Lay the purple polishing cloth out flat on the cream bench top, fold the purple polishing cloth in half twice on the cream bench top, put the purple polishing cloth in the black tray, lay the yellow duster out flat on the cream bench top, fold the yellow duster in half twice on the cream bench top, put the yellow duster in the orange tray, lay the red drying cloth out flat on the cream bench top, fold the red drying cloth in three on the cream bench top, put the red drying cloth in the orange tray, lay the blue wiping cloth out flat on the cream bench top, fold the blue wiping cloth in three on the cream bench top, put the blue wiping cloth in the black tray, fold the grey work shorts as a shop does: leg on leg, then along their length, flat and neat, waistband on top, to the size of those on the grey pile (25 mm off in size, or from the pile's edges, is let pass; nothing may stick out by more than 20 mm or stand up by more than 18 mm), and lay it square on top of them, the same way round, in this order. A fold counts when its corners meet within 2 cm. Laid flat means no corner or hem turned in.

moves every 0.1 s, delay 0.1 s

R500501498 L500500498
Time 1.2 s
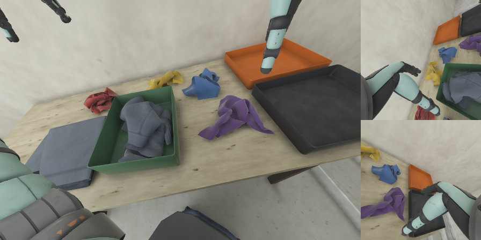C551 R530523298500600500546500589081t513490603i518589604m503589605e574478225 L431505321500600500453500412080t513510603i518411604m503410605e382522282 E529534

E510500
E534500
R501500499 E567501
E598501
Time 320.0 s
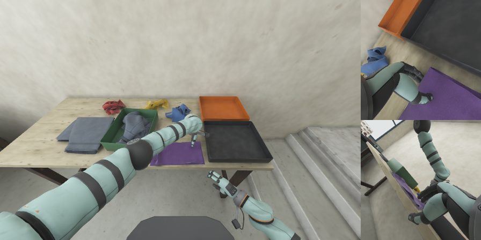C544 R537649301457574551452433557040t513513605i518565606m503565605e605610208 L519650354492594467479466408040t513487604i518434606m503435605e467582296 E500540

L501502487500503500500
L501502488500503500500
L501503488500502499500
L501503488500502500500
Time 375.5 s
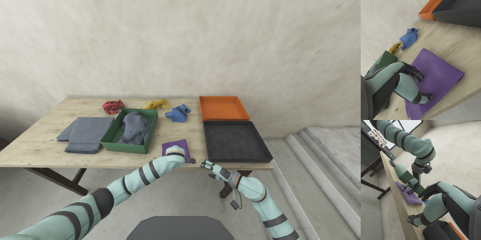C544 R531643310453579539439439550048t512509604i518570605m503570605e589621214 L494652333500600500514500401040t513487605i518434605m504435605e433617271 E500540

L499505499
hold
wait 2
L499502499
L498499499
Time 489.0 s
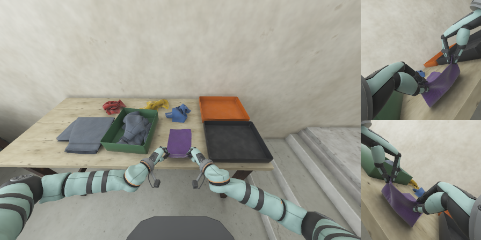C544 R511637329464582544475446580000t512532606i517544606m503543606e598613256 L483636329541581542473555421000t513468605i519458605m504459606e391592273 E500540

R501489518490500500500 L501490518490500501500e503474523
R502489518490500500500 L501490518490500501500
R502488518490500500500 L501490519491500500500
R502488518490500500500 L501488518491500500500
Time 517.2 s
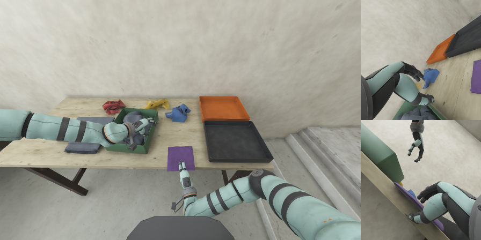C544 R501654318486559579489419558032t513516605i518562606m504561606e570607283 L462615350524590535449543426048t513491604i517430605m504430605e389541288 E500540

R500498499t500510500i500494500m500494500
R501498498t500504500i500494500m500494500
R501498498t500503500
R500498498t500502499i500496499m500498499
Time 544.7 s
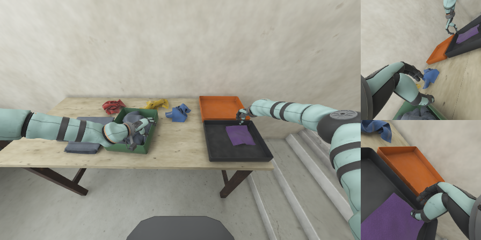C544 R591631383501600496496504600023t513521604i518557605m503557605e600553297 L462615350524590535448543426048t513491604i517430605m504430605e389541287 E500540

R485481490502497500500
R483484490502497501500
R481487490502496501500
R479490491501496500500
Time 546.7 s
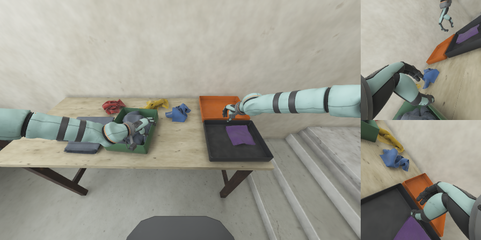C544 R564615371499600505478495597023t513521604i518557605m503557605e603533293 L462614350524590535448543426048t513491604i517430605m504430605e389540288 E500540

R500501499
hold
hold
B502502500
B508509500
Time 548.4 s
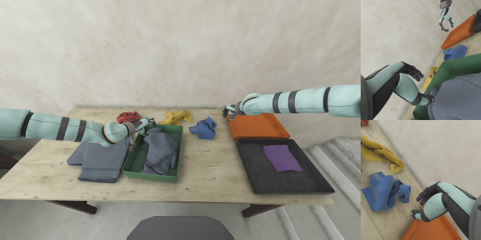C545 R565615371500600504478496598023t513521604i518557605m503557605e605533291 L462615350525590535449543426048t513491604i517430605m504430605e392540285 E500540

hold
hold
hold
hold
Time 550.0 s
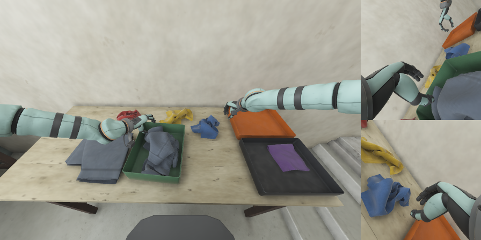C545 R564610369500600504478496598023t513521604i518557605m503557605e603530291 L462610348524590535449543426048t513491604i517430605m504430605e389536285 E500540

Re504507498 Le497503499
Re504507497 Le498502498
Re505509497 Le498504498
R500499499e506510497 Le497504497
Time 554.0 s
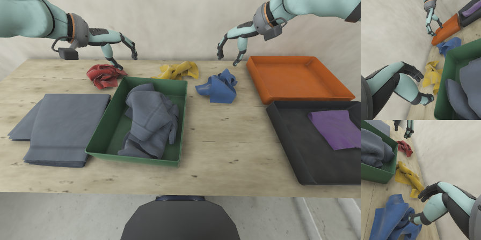C558 R538558347500600500427500568043t513511604i518567605m503568605e604511275 L457556341517597516427523435044t513489604i517432605m504432605e388506262 E500540

R476506504500486500500 L501510517497508504500e513509521
R475506505500485500500 L503513517498508504500
R474507504501485501500 L504513516498508505500e513515522
R475510503501485501500 L505515515498508505500
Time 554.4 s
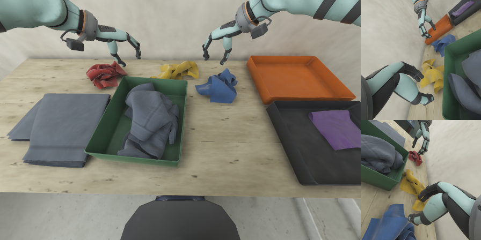C558 R527560349501600500413501549043t513511604i518567605m503568605e596514282 L457560349512599509419515444044t513489604i517432605m504432605e393510270 E500540

R475509504500485500500 L504515515498508504500e514520522
R475509504500486500500 L504515515498508504500
R475508503500486500500 L505515516498508505500e520522522
R476507504501485500500e472521516 L505514516498508505500
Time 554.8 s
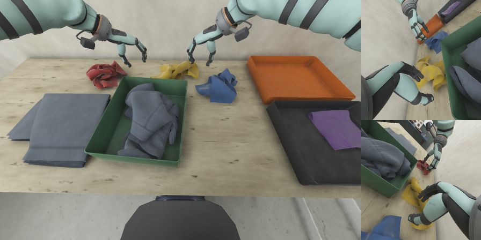C558 R516564351501600500404501528043t513511604i518567605m503568605e586520289 L459567356506600504411507455044t513489604i517432605m504432605e400518280 E500540

R477507504501486500500 L504514515498507504500e523521520
R481508504500489500500 L503511512499506503500
R486504503500493500500 L502508507499504503500
R493501499 L501502502500502502500
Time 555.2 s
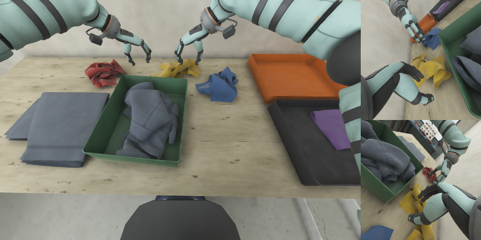C559 R507565352501600499400501509043t513511604i518567605m503568605e575526294 L460571361501600500407501464044t513489604i517432605m504432605e409525287 E500540

R499501497501499500500
hold
hold
hold
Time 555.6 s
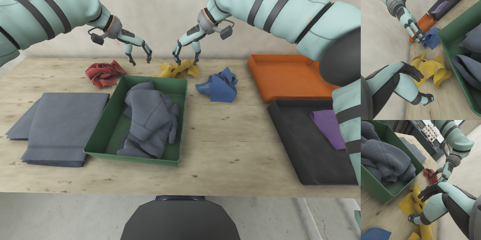C559 R506566353501600500400501507043t513511604i518567605m503568605e572527295 L460571362500600500406500466044t513489604i517432605m504432605e410526289 E500540

R499503499500501500500t500502500i500499500m500499500e498508501 L501503499500497500500t500499500i500501500m500501500e499506500
R498506499t500505500i500495500m500495500 L502505499501493500500t500497500i500502500
R497511499500502500500e497512502 L503507500501490500500t500493499i500504500m500503499
R495513499i500498500m500499500 L505507501500487499500t500499500i500501500m500501500e497503499
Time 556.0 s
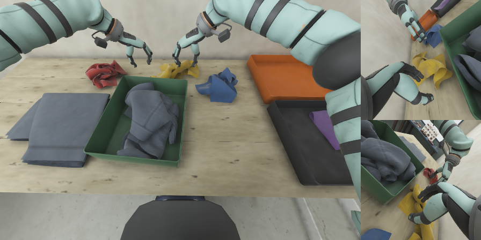C559 R505568353501600500400501509038t513514604i518565605m503565605e572530296 L461573363500600501409500459041t513487604i517434605m504433605e409528289 E500540

R495514499500502501500t500507499i500496500m500498499 L506508501500486499500m500501500
R495515499500503500500t500501500i500499500m500499500 L505509501500486500500
R495515498501503500500t500504500i500497500m500497500 L505508501500486500500
R494514498501502500500t500497500i500501500m500500501 L505508501501485500500
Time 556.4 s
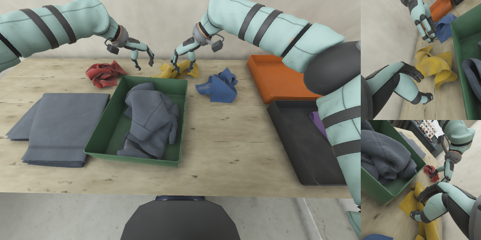C559 R502574353501600500401501513031t513518604i518561605m503563605e572534296 L463577364500600500420500440039t513486604i517434605m504434605e408527288 E500540

R494514499500502500500t500498500 L505509500501486500500
R494515499500502500500m500501500 L505509500500486500500
R496516499500503500500 L505511501500486500500
R497516499500504501500 L504513501500487500500e510491502
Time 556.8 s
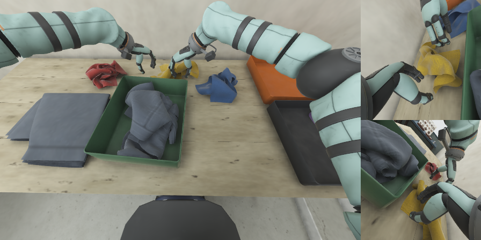C559 R500580353501600500401501516033t513517604i518562605m503562606e571537297 L465581365500600500435500424040t513486604i517434605m504434605e409524287 E500540

R497517498500504501500 L503515499500487500500
R497517497500504500500 L503514498500488500500
R498514497501503500500 L502512498500490500500
R499510497501502500500 L502509498501493500500
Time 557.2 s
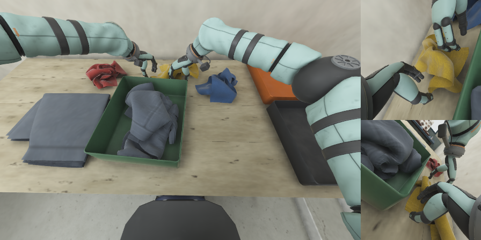C558 R498588353500600500402500522033t513517604i518562605m503563605e571540297 L466587365501600500451500413040t513486604i517434605m504434605e412521288 E500540

R500506498 L502505498
R500502499500501500500 L501502499500499501500
hold
L500500499500500500500
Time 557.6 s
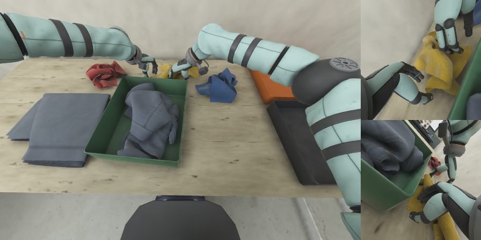C558 R498590353500600500403500524033t513517604i518562605m503563605e572541297 L467589365500600501455500411040t513486604i517434605m504434605e414519289 E500540

L500501498
R500505499 L501507498
R500511499500499500500 L501512499
R500512499 L501512499
R500509499 L501509499
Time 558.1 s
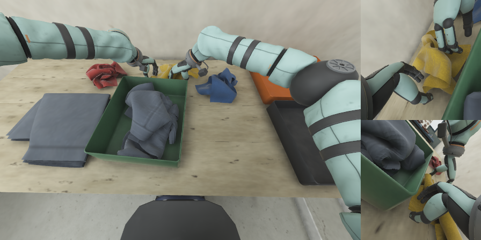C558 R498592353500600500403500523033t513517604i518562605m503563605e571543297 L467592365500600501455501411040t513486604i517434605m504434605e415521289 E500540

L501505498500500500500
R501501498
hold
hold
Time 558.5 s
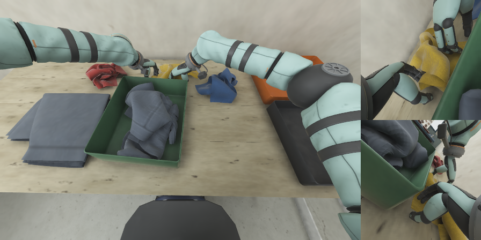C558 R498594353500600500403500523033t513517604i518562605m503563605e571544297 L467594365500600500455500411040t513486604i517434605m504434605e415522290 E500540

R500501499
R500502499 L500502499
R500503499 L500503499
R501504499 L500503499
L500504499
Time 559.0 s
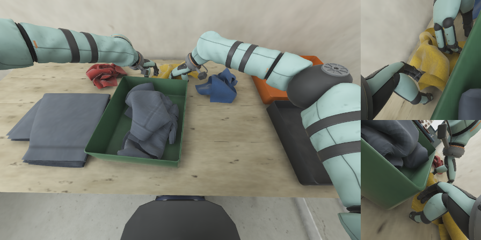C558 R498595353500600500403500523033t513517604i518562605m503562605e571544297 L467594365500600500455501411040t513487604i517434605m504434605e415522290 E500540

hold
L500505499
Lm500501500
R500504500i500500501 L500504499
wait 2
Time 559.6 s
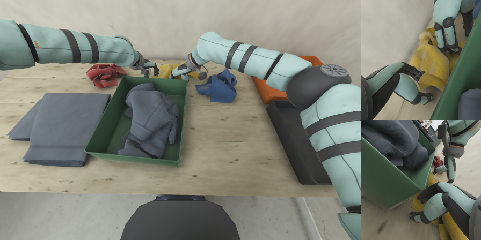C558 R498595353500600500403500523033t513517604i518562605m503562605e571545297 L467594366500600500455500411040t512487604i517434605m504434605e415523291 E500540

hold
Rt500505500i500494500m500495500 Lt500495500i500505500m500505500
R501504499t500510500i500488500m500489500 Lt500489500i500511500m500511500
Rt500511500i500488499m500488500 Lt500488500i500511500m500512500
R501504500t500509500i500492499m500495500 Lt501488500i500512500m500512500
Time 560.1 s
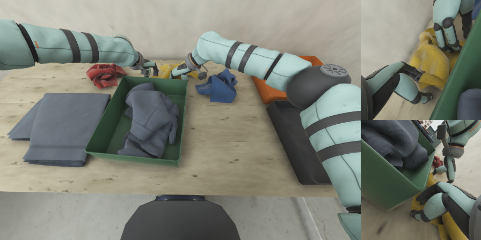C558 R498594353499600500403499523020t513523604i518555606m503555605e571545298 L467594365500600500455500411030t512484605i517441605m504442605e415523291 E500540

Rt500502501i500495500m500496500 L500504500t501487500i500505500m500505500
Rt500503500i500498500 Lt501493499i500505500m500504500
R501504500500500499500i500497499 L500504500t500492499
Rt501508498i499494498m500496499 Lm500501500
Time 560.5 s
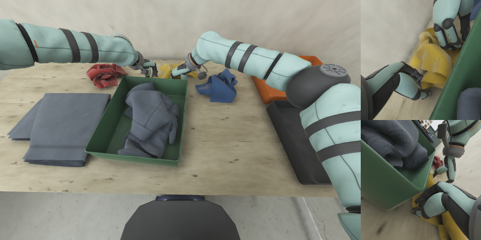C558 R498594353500600500403500523009t513528605i518550605m503549605e571545298 L467594365500600500455500411014t512477605i517450605m504450605e415523291 E500540

Rt501511496i499491497m500495498 Lt501490498i500503499m500502499
Lt501486496i500506498m500503499
R501503499 L500503500t501486496i500506498m500504499
Rt501504499i500497499
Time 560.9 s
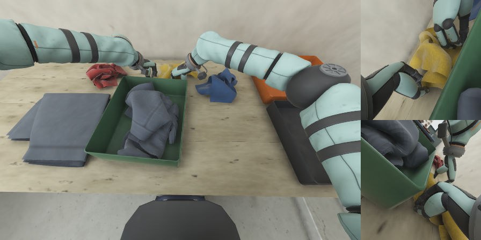C558 R498595353500600500403500523000t512535602i517544604m503545604e571545297 L467594365500600500455500411001t513468603i517455604m504453604e415523290 E500540

R501503499 L500502499
Rt501501500i500499500 L500503499i500503499
Rt501500500i500500501
Rt500498501i500501501m500501501 Lt500497499i500502499
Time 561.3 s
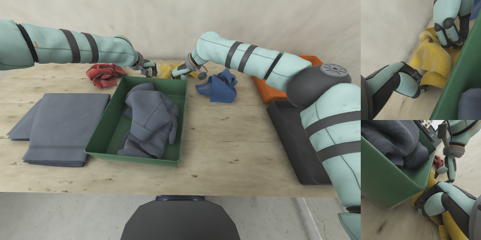C558 R498595353500600500403500523000t513536602i517543603m503545603e571545297 L467595365500600501455501411000t513466603i518455604m504455604e415523290 E500540

Rt500497501i500502501 Lt500498500i500502500
Lt500499500i500501500
Rt500498501m500501501
hold
Rt501503499i500499500m500499500 Lt501495499i499504499m500501500
Rt501506498i500497499m500498500 Lt501494498m500502500
Rt501506498 Lt501493498
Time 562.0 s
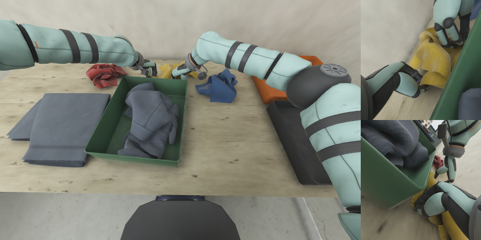C558 R498595353500600500403500523000t513535603i517542604m503545604e571545297 L467595365500600501455501411000t513466603i517455604m504455604e415523290 E500540

Ri500497499 Li500505498m500502499
hold
Rt501504499m500499500 Lm500502499
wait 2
Rt501505498i500497499
hold
Lt501493498
hold
R501499500 L500500499
R501495500 L500496500i499506498
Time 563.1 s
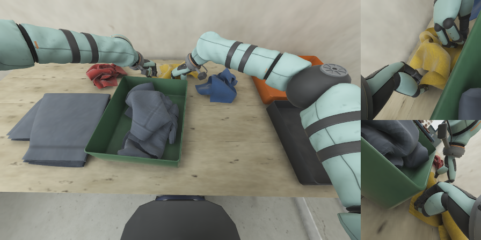C558 R498595353500600500403500523000t513538602i518541604m503543604e571545297 L467594365500600501455501411000t513466603i518455605m503457604e415523290 E500540

R501491500 L500492500t501493497
R501489499 L500490499500499500500
R500504498 L501504498500500500500
hold
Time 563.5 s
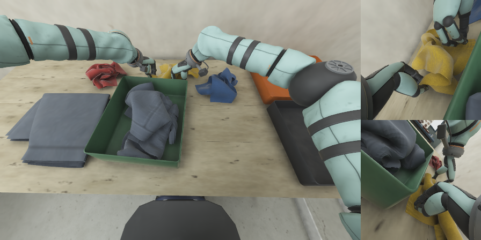C559 R498591353501600500403501523000t513538602i518542604m503543604e571542297 L467591365500600500455500411000t513466603i517455605m503457604e415521289 E500540

L500505499
hold
hold
hold
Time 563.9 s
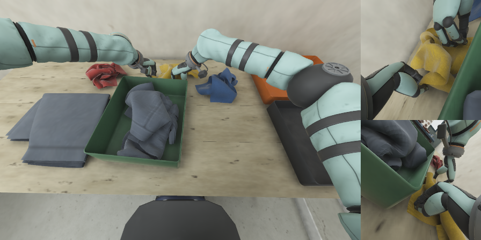C559 R498593353501600500403501523000t513538602i518542604m503543604e571544297 L467593365500600500455500411000t513466603i517455605m503457604e415522290 E500540

hold
R499499498500498500500t501501499i500500499m500501500
R498496497500495500500t500490501i500510501m500511501
R497495497500494500500t500479502i501520501m500519501
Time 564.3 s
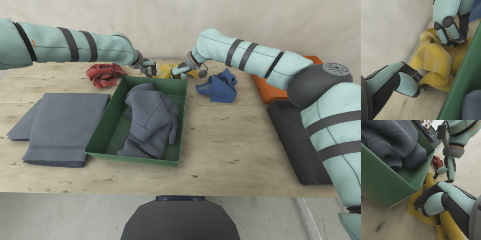C559 R498593353501600500402501522000t513538602i518542604m503543604e571544297 L467593365500600500455500411000t513466603i517455605m503457604e415522290 E500540

R497497497500494500500t500477502i500521501
R497499497500495500500m500513500
R497500497500495500500
R497501497501494500500
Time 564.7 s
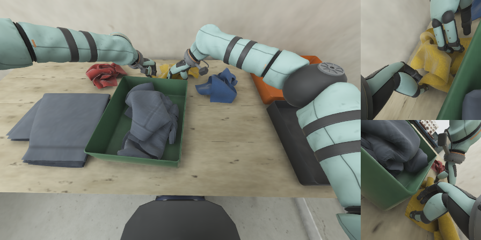C558 R496591352501600500401501512037t513515604i518564605m503564605e568544297 L467593365500600500455500411000t513466603i517455605m503457604e415522290 E500540

R496501496500495500500t500499500m500501500
R498501497500497500500
R500500498
hold
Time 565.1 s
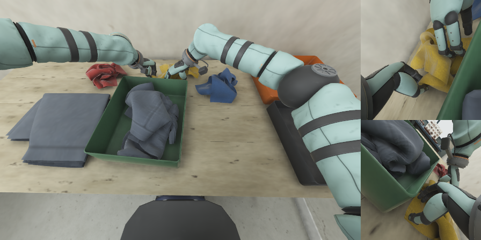C558 R495591351501600501400501506040t513513604i518565605m503566605e567545298 L467594365500600500455500411000t513466603i517455605m503457604e415522290 E500540

hold
R500501499
R500504500
R501506500
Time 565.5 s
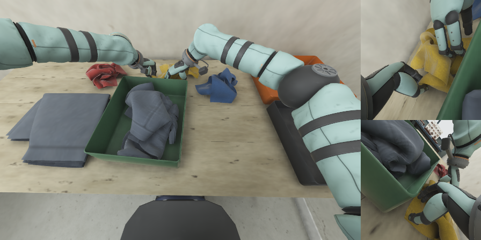C558 R495592351501600501400501506040t513513604i518565605m503566605e567545298 L467594365500600500455500411000t513466603i517455605m503457604e415522290 E500540

R501507500
R501506499
hold
hold
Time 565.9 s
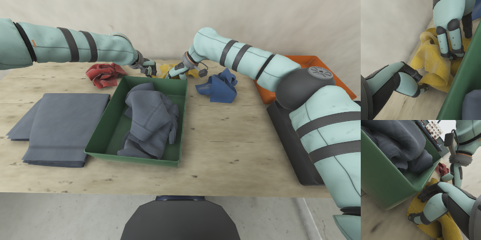C559 R495594351501600501400501506040t513513604i518565605m503566605e566547297 L467594365500600500455500411000t513466603i517455605m503457604e415522290 E500540

hold
R500502499
R500503499
R500504499
R500504499
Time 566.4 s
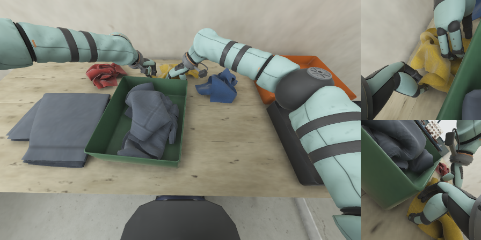C558 R495594352500600501400500506040t513513604i518565605m503566605e566547298 L467594365500600500455500411000t513466603i517455605m503457604e415522290 E500540

R500505499
R500505499499500500500i500501501
R501504499
R501504499500500500500t500501501
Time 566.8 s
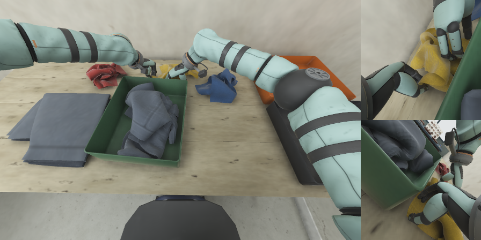C558 R495595352500600500400500506040t513512604i518565605m503565605e566547298 L467594365500600500455500411000t513466603i517455605m503457604e415523290 E500540

Rm501500501
hold
R500505499t500501500
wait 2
Ri499501500m499500500
R500504499500500499500
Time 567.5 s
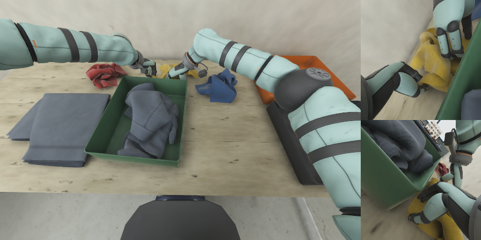C558 R495594352500600500400500506040t513513605i518565606m504565605e566547298 L467594365500600500455500411000t513466603i517455605m503457604e415523290 E500540

hold
R501504499
Ri500502500m500501500
Ri500502499
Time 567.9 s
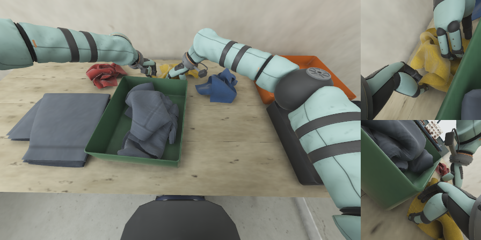C558 R495594352500600500400500506039t512513605i517565606m503565605e566547298 L467594365500600500455500411000t513466603i517455605m503457604e415523290 E500540

Rt501501499
hold
R500504499i500499500
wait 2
R501504499500500500500i501499501m501501501
Rt500499501
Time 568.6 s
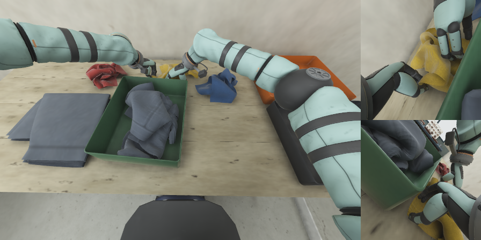C558 R495595352500600501400500506039t513514604i517566605m503565605e566547298 L467593365500600500455500411000t513466603i517455605m503457604e415522290 E500540

hold
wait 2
R501505499500500501500t499499500i500498500m500501500
Rm499501500
R501505498500500501500
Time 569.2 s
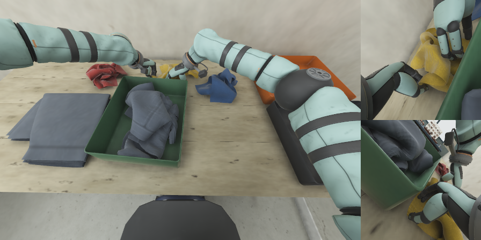C558 R495594352499600501400499506039t513514605i518565606m504566605e566548298 L467594365500600500455500411000t513466603i517455605m503457604e415523290 E500540

R501504499t499498500i500500499
Ri500501500m500499500
hold
hold
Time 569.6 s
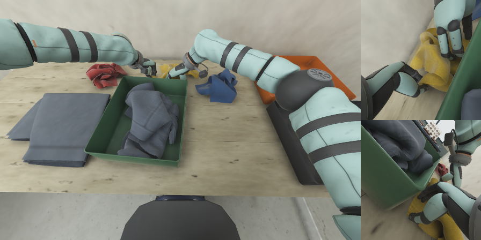C558 R495594352499600501400499507039t513514604i518565605m503566605e567548298 L467594365500600500455500411000t513466603i517455605m503457604e415523290 E500540

Rt500502501i500496500m500497500
Rt500504500i500494500m500495500
Rt500504500m500495500
Rm500499500
Rt500508499i500496499m500499499
